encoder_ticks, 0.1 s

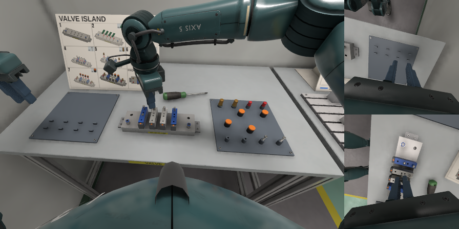R joints 108 1 -105 79 -69 79 -39, 443 67 109, -1 0 -100, 92 39 -1, 8. L joints 104 76 -91 102 -84 101 -158, 415 411 155, 0 0 -100, 7 100 0, 24. Torso joints 358. Base. Head 0 48. Camera 108 1 428, 67 0 -74, 0 -100 0
3275,2057,848,2953,1267,2947,1603,8,3233,2910,1012,3206,1094,3203,256,24,358,0,0,2048,2048,2595

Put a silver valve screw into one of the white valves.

3271,2057,844,2956,1259,2941,1599,0,3233,2910,1012,3205,1094,3202,256,24,358,0,0,2048,2048,2594
